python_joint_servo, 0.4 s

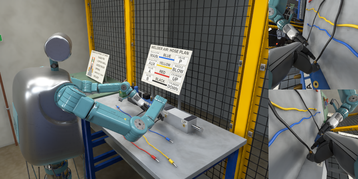R joints 59 29 -47 75 73 -55 -77, 642 -144 896, 56 0 -83, 0 100 0, 12, tips 15 28 124, 15 66 126, 7 43 73. L joints 65 14 -60 69 62 -48 -61, 642 7 895, 57 0 -82, 0 100 0, 13, tips 15 -28 124, 15 -67 125, 7 -44 72. Torso joints 299. Base. Camera -181 -1067 1534, 53 78 -34, 82 -57 -2
right.servo_j([1.026, 0.499, -0.818, 1.301, 1.275, -0.959, -1.343])
right.gripper.move(0.012)
right.move_thumb(0.015, 0.028, 0.124)
right.move_index(0.015, 0.066, 0.126)
right.move_middle(0.007, 0.043, 0.073)
left.servo_j([1.139, 0.246, -1.041, 1.204, 1.081, -0.834, -1.061])
left.gripper.move(0.013)
left.move_thumb(0.015, -0.028, 0.124)
left.move_index(0.015, -0.067, 0.125)
left.move_middle(0.007, -0.044, 0.072)
torso.move(0.299)
base.move(0.000, 0.000, 0.000)

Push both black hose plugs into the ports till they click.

right.servo_j([1.130, 0.423, -0.828, 1.108, 1.369, -1.136, -1.337])
right.move_middle(0.007, 0.043, 0.074)
left.servo_j([1.202, 0.184, -1.015, 1.048, 1.227, -0.964, -1.116])
left.move_thumb(0.015, -0.027, 0.124)
left.move_index(0.015, -0.066, 0.125)
left.move_middle(0.006, -0.044, 0.074)
